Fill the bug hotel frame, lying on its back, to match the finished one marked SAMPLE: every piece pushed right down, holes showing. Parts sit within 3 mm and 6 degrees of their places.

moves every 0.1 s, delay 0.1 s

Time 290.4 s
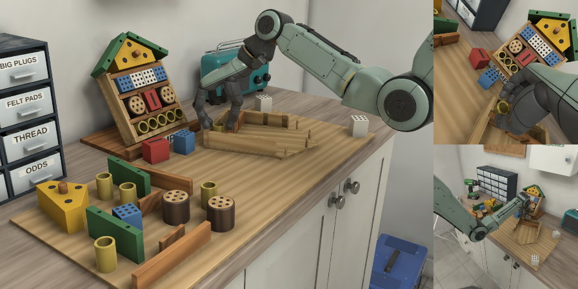C524 R501600510499600500404499528037t520528648i531584650m507584650r486548574e590565446

R499486498t500497500i500504500m500504500r500500504
R493482489500499500500m500503500
R485483476500498500500
R479488465500497500500
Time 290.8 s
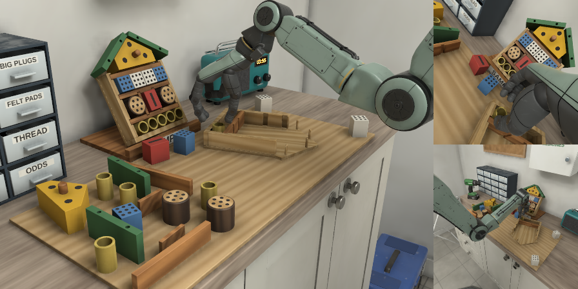C524 R498593504499600500404499527043t519525648i531587650m508587650r486548579e588564445

R476495459499496500500
R475499458499495500500
R475499459500495500500
R475499458500495500500
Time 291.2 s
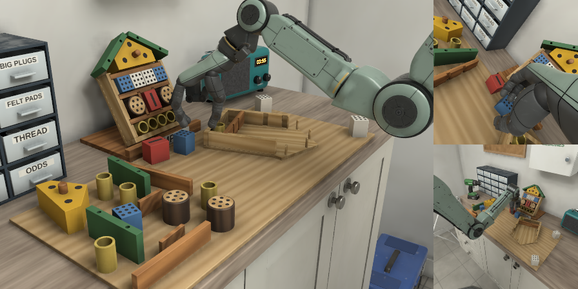C524 R487592485499600500402499520044t519525648i531588650m508587650r486548579e585565439

R475500458500495500500
R474500458500494500500
R474500458499494500500
R475500459499495500500
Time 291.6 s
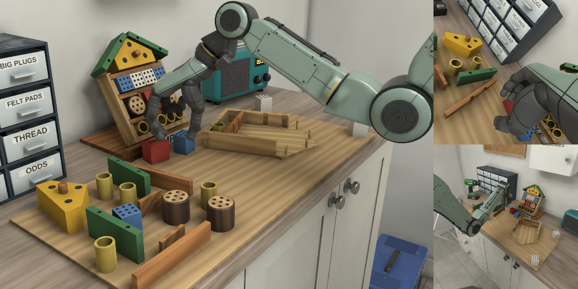C524 R478592469500600501401500513044t519525648i531588650m508587650r486548579e582565435

R475500459500495500500
R476500458500495501500
R476500459499495501500
R478502463499496500500
